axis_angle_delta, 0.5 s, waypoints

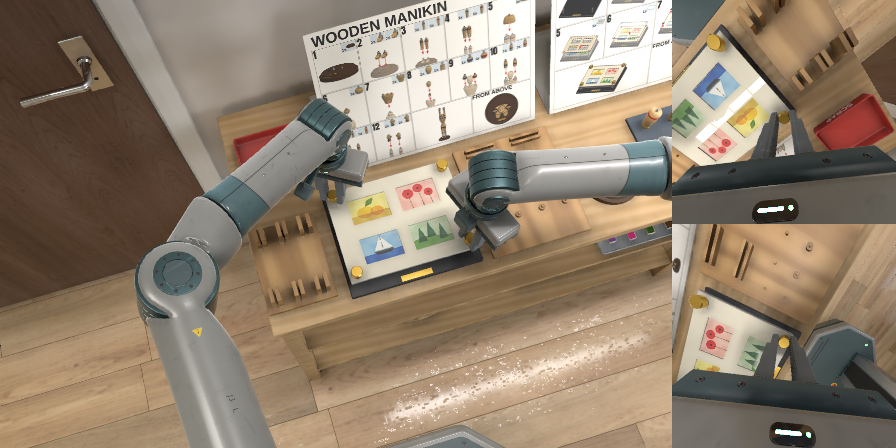R 558 -155 61, 0 0 -100, -95 -31 0, 21. L 714 61 61, 0 0 -100, 53 85 0, 21. Base. Camera 218 136 1233, 35 -5 -94, -28 -96 -5

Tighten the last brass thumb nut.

right position: 0.0 0.0 0.0; rotation: 0.20 0.68 0.70 0.1; gripper: 3.6
left position: 0.0 -0.1 0.0; rotation: 0.04 0.13 0.99 0.5; gripper: 3.6
base: 0.0 0.0 0.0
